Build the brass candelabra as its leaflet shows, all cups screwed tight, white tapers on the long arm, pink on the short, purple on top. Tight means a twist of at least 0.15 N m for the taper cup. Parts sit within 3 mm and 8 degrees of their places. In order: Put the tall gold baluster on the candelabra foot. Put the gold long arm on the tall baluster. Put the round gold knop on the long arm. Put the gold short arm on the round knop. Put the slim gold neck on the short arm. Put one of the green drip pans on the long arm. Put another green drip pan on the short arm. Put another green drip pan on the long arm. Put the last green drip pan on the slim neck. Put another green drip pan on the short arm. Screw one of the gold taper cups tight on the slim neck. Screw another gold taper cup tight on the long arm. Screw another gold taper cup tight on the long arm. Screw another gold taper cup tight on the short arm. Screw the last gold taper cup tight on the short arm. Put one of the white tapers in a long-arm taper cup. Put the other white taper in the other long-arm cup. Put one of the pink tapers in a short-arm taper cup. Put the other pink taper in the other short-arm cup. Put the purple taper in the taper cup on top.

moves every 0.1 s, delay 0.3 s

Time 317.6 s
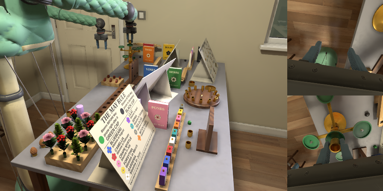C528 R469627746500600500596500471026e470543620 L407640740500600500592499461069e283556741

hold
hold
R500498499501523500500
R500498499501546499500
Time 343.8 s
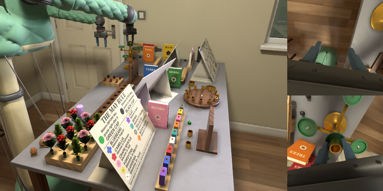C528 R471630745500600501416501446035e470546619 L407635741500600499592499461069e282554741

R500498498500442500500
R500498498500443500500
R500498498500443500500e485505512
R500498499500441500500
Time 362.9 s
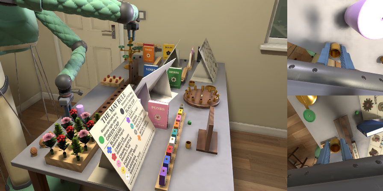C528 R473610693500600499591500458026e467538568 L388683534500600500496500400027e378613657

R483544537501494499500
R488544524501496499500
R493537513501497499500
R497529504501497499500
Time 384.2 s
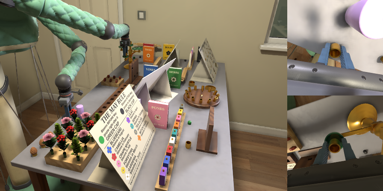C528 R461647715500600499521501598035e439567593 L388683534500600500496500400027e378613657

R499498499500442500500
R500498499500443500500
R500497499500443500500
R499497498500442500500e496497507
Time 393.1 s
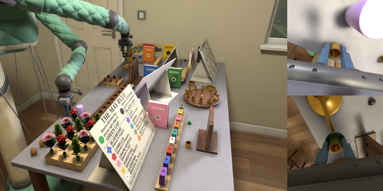C528 R461647716500600500592500461033e445552595 L388683534500600500496500400027e378613657

R498498499500557500500
R498498499500557500500
R498498499500559500500
R498498499500559500500
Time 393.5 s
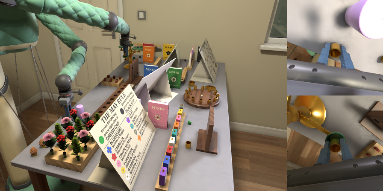C528 R461647716500600500542500409026e445554595 L388683534500600500496500400027e378613657

R498498500500557500500
R498498500500558500500
R499498501500558500500
R499498501500558500500e489511506
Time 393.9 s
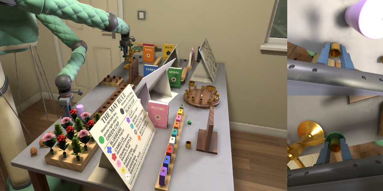C528 R462647715500600500460500408026e444556594 L388683534500600500496500400027e378613657

R499498501500558500500
R499498501500557500500
R499498501500557500500
R499498501501557500500
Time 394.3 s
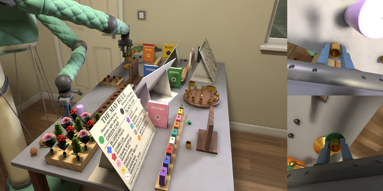C528 R462647715500600500402500478026e443560594 L388683534500600500496500400027e378613657

R500498502501557499500
R500498502501558499500
R500498501501558499500
R500498501501558499500
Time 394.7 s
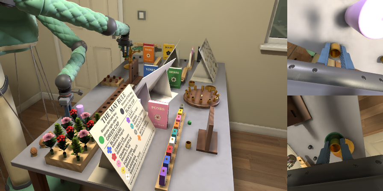C528 R462647714500600499418500557026e442562593 L388683534500600500496500400027e378613657

R501498501500557500500
R500498501500547500500
R498498498500484500500
hold
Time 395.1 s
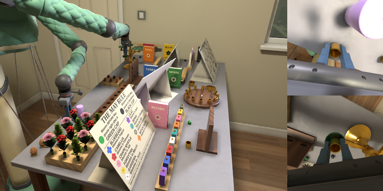C528 R461647715500600500476500597026e441564593 L388683534500600500496500400027e378613657

hold
hold
hold
R498498498500515500500
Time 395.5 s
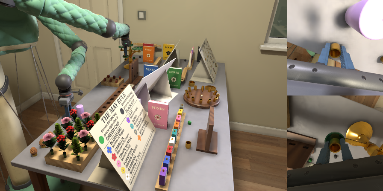C528 R461647715500600500474500596026e441564593 L388683534500600500496500400027e378613657

R499498498500532500500
R499498498500540500500
R500498498500540500500
R499498498500533500500
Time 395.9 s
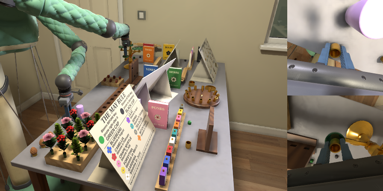C528 R461647715500600500493500600027e441565592 L388683534500600500496500400027e378613657

R500498498500525500514
R500498497500514500510
hold
hold
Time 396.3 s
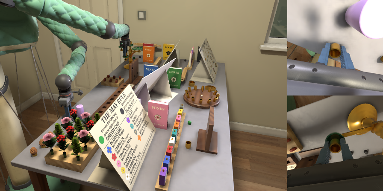C528 R461647715499600500540500592026e440567592 L388683534500600500496500400027e378613657

hold
hold
hold
R499498499
R499498500
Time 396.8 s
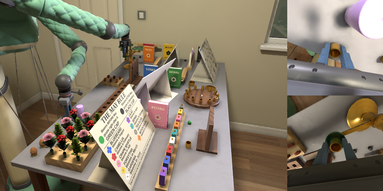C528 R461647714499600500544500590036e440567592 L388683534500600500496500400027e378613657

hold
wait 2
R499485498500499499500
R500470496500497499500
R503456490500494500500
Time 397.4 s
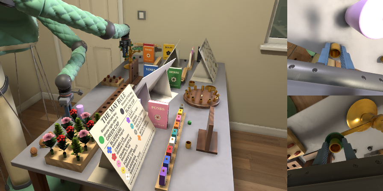C528 R461647715499600500544500590036e440567592 L388683534500600500496500400027e378613657

R506451481500491500500
R509451469500487500500e527488470
R513455457500485500500
R518464446500484501500
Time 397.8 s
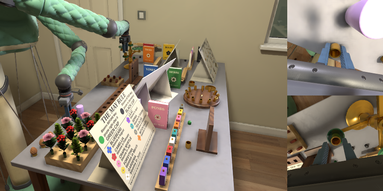C528 R461637713500600500540500592036e445563589 L388683534500600500496500400027e378613657

R522469440500483501500
R523478436499481501500
R524484434499480500500
R524490434499480500500
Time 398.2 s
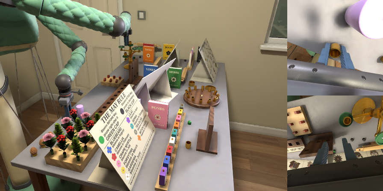C528 R467619698501600501521499598036e459558571 L388683534500600500496500400027e378613657

R526493433499479500500
R524496435499478501500
R523498435499478501500
R523498435499478500500
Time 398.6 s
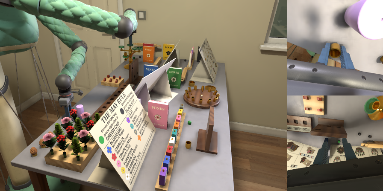C528 R478612667501600500490500599036e472553538 L388683534500600500496500400027e378613657

R524497435500477500507
R523498436500477500500
R523499435499476500500
R522499437499476500500
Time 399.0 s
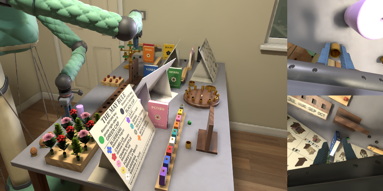C528 R489611640501600500459500591036e475549512 L388683533500600500496500400027e378613657

R523498438499476501500
R523499436499475500500
R522499436500475500500
R522499436500475500500
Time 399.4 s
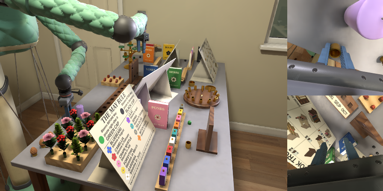C528 R498611616501600500433500575043e475546493 L388683533500600500496500400027e378613657

R524498437500475500500
R524499437499475500500e487486459
R524499438499475500500
R525499435500475500500
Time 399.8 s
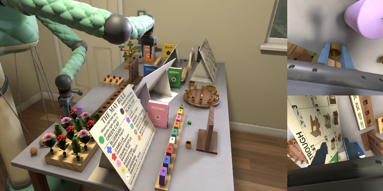C528 R508612589501600500411500546043e470541470 L388683533500600500496500400027e378613657

R524500436500475500500
R524499434500475500500
R523499435499475500500
R523499436499476500500
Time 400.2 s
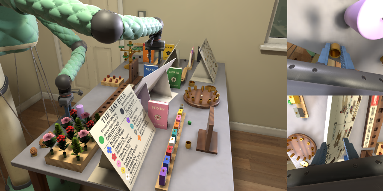C528 R520612559500600500400500507043e461534446 L388683533500600500496500400027e378613658

R524499434500476500500e484491475
R524500435500477500500e485491478
R523501438500477499500e487493482
R522504439500478499500
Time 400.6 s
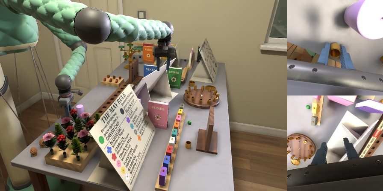C528 R530612532500600500404500471043e452530432 L388683533500600500496500400027e378613658

R524506436499478500500
R523512440499479500500
R524519442500479500500
R521526447500481499500
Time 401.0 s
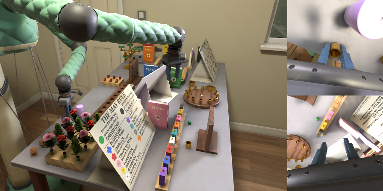C528 R539614508500600501416501445043e447527425 L388683533500600500496500400027e378613658

R520532449500481499500
R517539457499483499500
R514548463499483499500
R508553473499484499500e514524522
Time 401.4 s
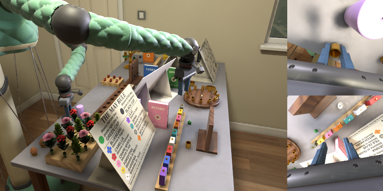C528 R549622484500600501436500423043e444528422 L388683533500600500496500400027e378613658

R504554479500486500500
R502548488500489499500
R500541495500491499500
R499531499499493499500
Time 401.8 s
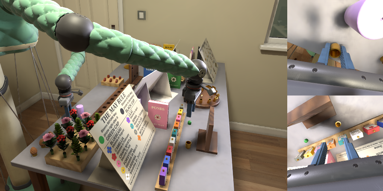C528 R556645466500600500459500409043e446537427 L388683533500600500496500400027e378613658

R499521500499495499500
R499509500
hold
hold
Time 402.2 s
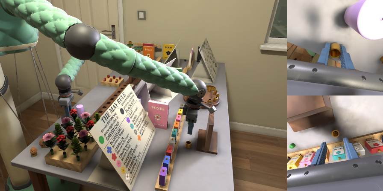C528 R557661464500600500470500405043e448544432 L388683533500600500496500400027e378613658

hold
hold
hold
R499498502
R499497503
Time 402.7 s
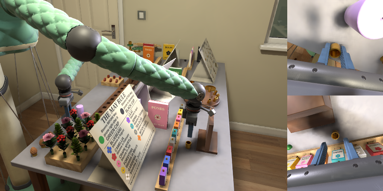C528 R557663464501600500472500404043e448545433 L388683533500600500496500400027e378613658

hold
R498497501
hold
hold
R497510499
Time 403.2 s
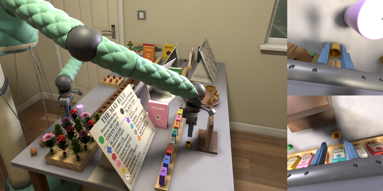C528 R557663464501600500472500404043e449545433 L388683533500600500496500400027e378613658

R496522499
R496530499
R498531500
R498527500500500500500
R498521501
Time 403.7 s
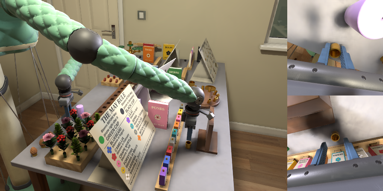C528 R556672464500600500472500404043e449550436 L388683533500600500496500400027e378613658

R498513500
R499506501
hold
R498499500
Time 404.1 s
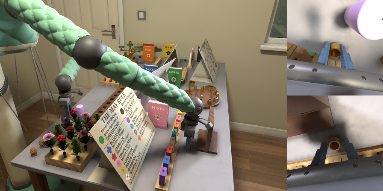C528 R556682464500600500472500404043e450556441 L388683534500600500496500400027e378613658

hold
R498498501500500500473
R499497501
hold
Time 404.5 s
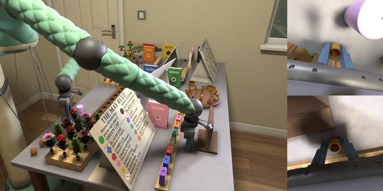C528 R556683463500600500472500404043e451557442 L388683533500600500496500400027e378613658

hold
hold
hold
hold
